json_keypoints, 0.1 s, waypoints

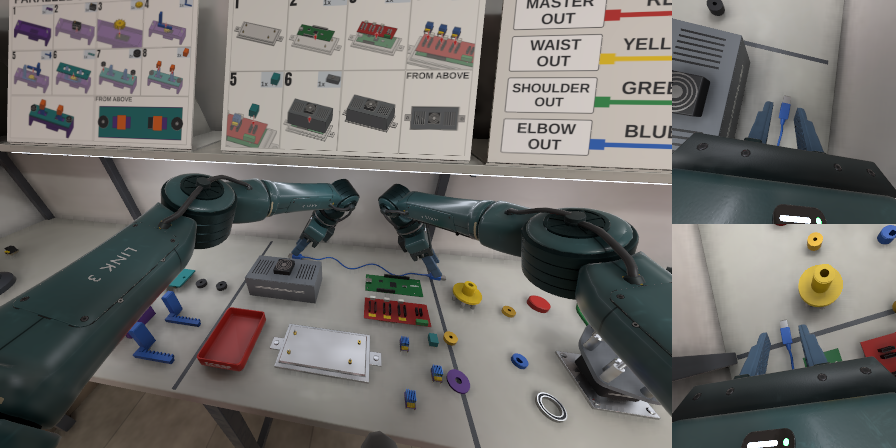R 583 -168 41, -7 -58 -81, -100 9 2, 41. L 597 198 46, 1 59 -81, 100 -2 0, 31. Base. Camera 118 14 436, 84 13 -53, 16 -99 0
{"right": {"points": [591.4, -98.2, 138.3, 613.7, -170.7, 40.5, 553.2, -165.2, 41.5]}, "left": {"points": [596.5, 126.6, 142.9, 622.8, 197.3, 46.2, 572.0, 198.1, 46.4]}, "base": [0.0, 0.0, 0.000]}

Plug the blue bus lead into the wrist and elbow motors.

{"right": {"points": [591.0, -97.6, 130.9, 606.8, -169.9, 33.6, 560.1, -165.9, 34.4]}, "left": {"points": [598.2, 128.0, 136.0, 622.6, 198.7, 39.3, 575.8, 199.5, 39.4]}, "base": [0.0, 0.2, 0.000]}
